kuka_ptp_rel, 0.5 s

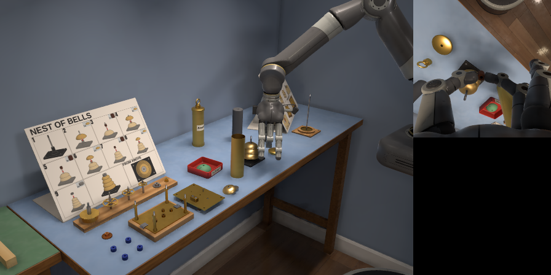R joints -13 32 26 104 -33 56 -101, 510 296 91, 1 0 -100, -70 71 -1, 11, tips 0 -20 158, 30 106 171, 0 14 161, -30 106 171. Torso joints 755. Camera -373 1380 701, 69 -61 -39, -66 -75 0

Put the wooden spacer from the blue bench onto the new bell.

PTP_REL {A1 1.95, A2 5.72, A3 2.95, A4 -13.97, A5 -5.59, A6 11.53, A7 -24.83}
GRIP(0.0)
